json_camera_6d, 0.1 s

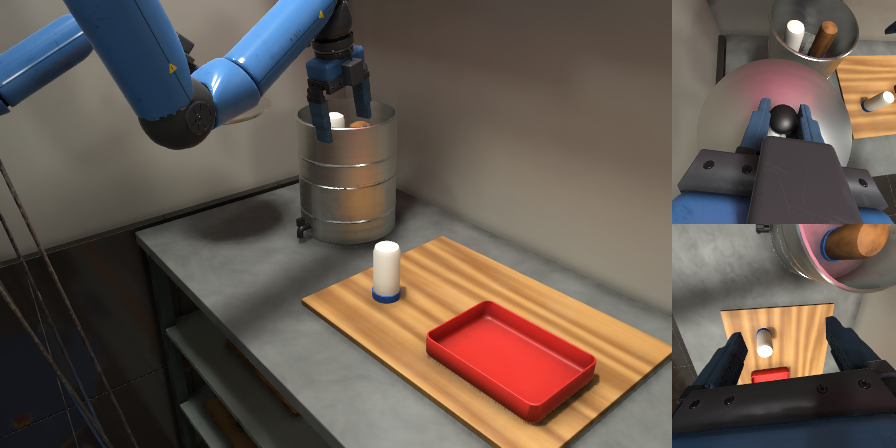R 15 -176 1061, 14 82 55, 65 -50 57, 94. L -229 -258 1161, 71 41 57, 41 41 -82, 33. Base. Camera 614, -2 -89 -45
{"right": {"position": [0.015, -0.176, 1.061], "rotation": [-0.744, -0.282, 0.606, 0.654, -0.497, 0.571], "gripper": 0.094}, "left": {"position": [-0.229, -0.258, 1.161], "rotation": [0.566, -0.815, -0.123, 0.411, 0.408, -0.815], "gripper": 0.033}, "base": [0.000, 0.000, 0.000]}

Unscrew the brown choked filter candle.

{"right": {"position": [0.020, -0.194, 1.078], "rotation": [-0.637, -0.346, 0.688, 0.760, -0.428, 0.488], "gripper": 0.088}, "left": {"position": [-0.229, -0.259, 1.161], "rotation": [0.566, -0.815, -0.123, 0.411, 0.409, -0.815], "gripper": 0.001}, "base": [0.000, 0.000, 0.001]}
